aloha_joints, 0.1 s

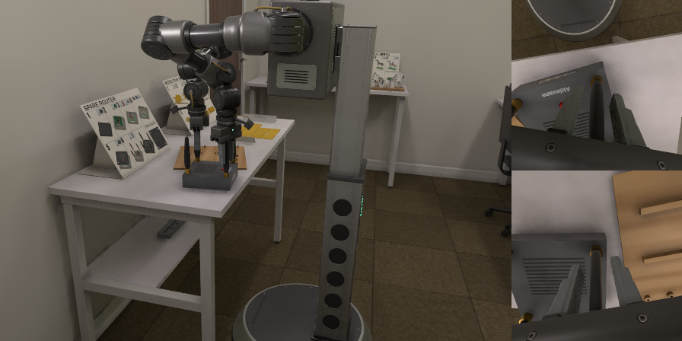R joints 80 2 -106 93 -74 -10 159, 447 -24 114, 0 0 -100, 36 -93 0, 34. L joints 89 -2 -128 130 -59 -25 -166, 290 92 115, 0 0 -100, 36 93 0, 34. Torso joints 855. Base. Camera -197 1456 596, 25 -91 -34, -96 -28 2
[1.551, -0.026, -2.241, 2.268, -1.037, -0.430, -2.896, 0.31, 1.402, 0.043, -1.853, 1.617, -1.290, -0.179, 2.777, 0.31, 0.855, 0.000, 0.000, 0.000]

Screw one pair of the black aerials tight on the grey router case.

[1.547, -0.028, -2.243, 2.263, -1.037, -0.431, -2.419, 0.31, 1.437, 0.028, -1.915, 1.622, -1.231, -0.149, 2.312, 0.31, 0.857, 0.000, 0.000, 0.000]
